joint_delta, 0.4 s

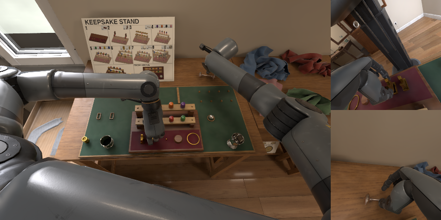R joints 62 16 -63 45 38 -53 73, 766 -63 62, -1 21 -98, 94 -32 -8, 9, tips 17 28 123, 25 64 125, 6 44 75, -13 40 67. L joints 45 62 -66 126 102 -79 -85, 327 123 70, -1 3 -100, 88 48 0, 10, tips 17 -27 123, 25 -62 124, 6 -45 63, -14 -43 57. Torso joints 675. Base. Head 14 58. Camera 117 17 635, 51 13 -85, 24 -97 0

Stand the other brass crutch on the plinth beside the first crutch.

R500500500500500500500501t500501500i500500500m500499500r500500500 L507481486486485488521490t502491498i499507498m500500500r500500500 B500500500
